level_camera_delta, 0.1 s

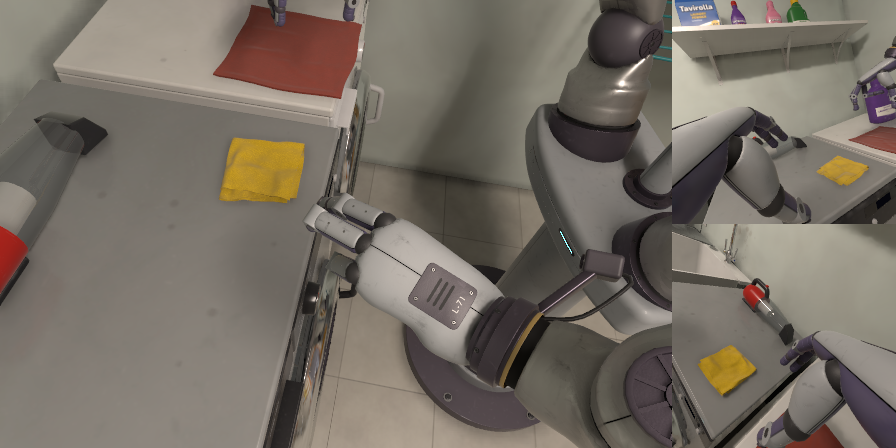R -13 375 626, -6 99 -11, -96 -8 -25, 90, tips 16 -2 137, 27 104 138, 5 105 138, -11 30 88. L 47 374 228, -31 75 59, 79 55 -27, 90, tips 16 2 137, 27 -105 138, 6 -105 138, -11 -31 88. Camera 574, 4 83 56, 100 -5 0

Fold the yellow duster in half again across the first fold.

done
